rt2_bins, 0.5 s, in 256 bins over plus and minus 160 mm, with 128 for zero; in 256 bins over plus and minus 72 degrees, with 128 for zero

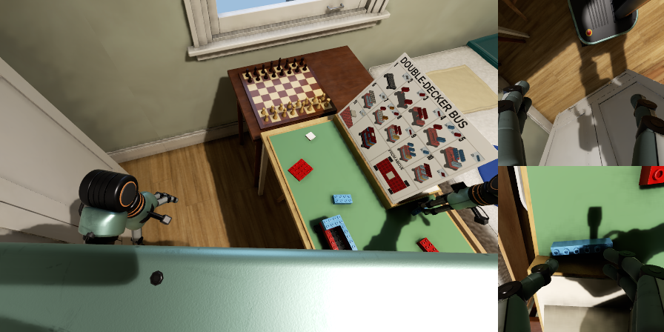R 373 -624 69, 17 9 -98, -46 89 0, 58, tips 0 -39 146, 12 37 147, -12 37 147. L 258 256 197, 0 0 -100, -93 36 0, 126, tips 0 75 145, 12 -74 147, -12 -74 147. Base. Camera 115 0 817, 46 1 -89, 2 -100 0

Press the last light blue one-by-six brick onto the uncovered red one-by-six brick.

0 124 126 121 127 127 139 43 128 119 128 128 138 128 128 137 128 128 128 128 128 128 128 0 128 128 128 128 128 128 128 128 128 128 128 128
